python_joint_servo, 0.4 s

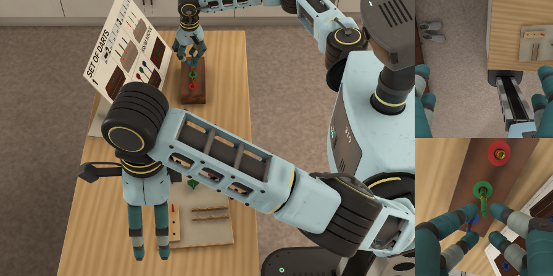R joints 83 79 -93 77 -93 78 156, 457 -557 115, 3 -8 -100, 92 39 0, 11, tips 18 -13 131, 19 13 131, -19 13 131, -19 -14 131. L joints 144 23 -129 47 -47 115 -74, 502 267 526, 0 0 -100, 0 -100 0, 112, tips 19 66 131, 19 -66 131, -19 -66 131, -19 66 131. Torso joints 731. Base. Camera 423 666 1194, -1 -63 -78, -100 3 -1
right.servo_j([1.456, 1.381, -1.630, 1.346, -1.631, 1.361, 2.715])
right.gripper.move(0.011)
right.move_thumb(0.018, -0.013, 0.131)
right.move_index(0.019, 0.013, 0.131)
right.move_middle(-0.019, 0.013, 0.131)
right.move_ring(-0.019, -0.014, 0.131)
left.servo_j([2.516, 0.404, -2.245, 0.814, -0.812, 2.011, -1.287])
left.gripper.move(0.112)
left.move_thumb(0.019, 0.066, 0.131)
left.move_index(0.019, -0.066, 0.131)
left.move_middle(-0.019, -0.066, 0.131)
left.move_ring(-0.019, 0.066, 0.131)
torso.move(0.731)
base.move(0.000, 0.000, 0.000)

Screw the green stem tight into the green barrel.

right.servo_j([1.428, 1.379, -1.578, 1.346, -1.578, 1.339, 1.738])
right.move_thumb(0.018, -0.014, 0.131)
right.move_ring(-0.019, -0.013, 0.131)
